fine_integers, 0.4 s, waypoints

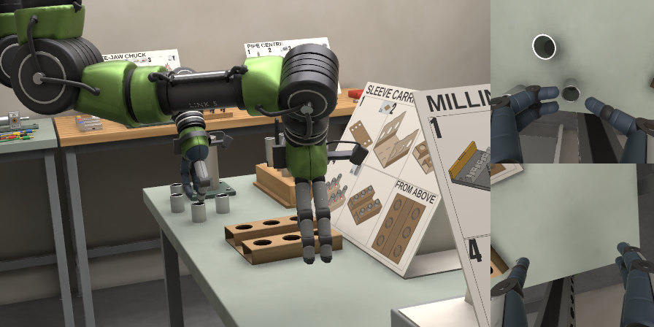R 377 -358 962, 0 0 -100, -34 -94 1, 126, tips 0 -75 145, 12 74 147, -12 74 147. L 390 167 898, 0 0 -100, -9 -100 0, 34, tips 0 26 128, 12 -25 130, -12 -25 130. Base. Camera -78 -1244 1284, 37 90 -21, 92 -39 -6
37714,-35791,96187,30886,-5471,-16,12610,0,-7515,14529,1151,7391,14655,-1152,7364,14665,38964,16692,89778,-31372,1348,26,3359,0,2558,12839,1151,-2526,13007,-1152,-2495,13027,0,0,0

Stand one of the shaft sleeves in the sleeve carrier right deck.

37716,-35793,96133,30904,-5345,26,12574,0,-7588,14552,1152,7343,14716,-1151,7358,14693,38973,16719,87718,-31506,1351,69,3436,0,2632,12935,1151,-2531,13049,-1151,-2512,13068,-14,-19,-8
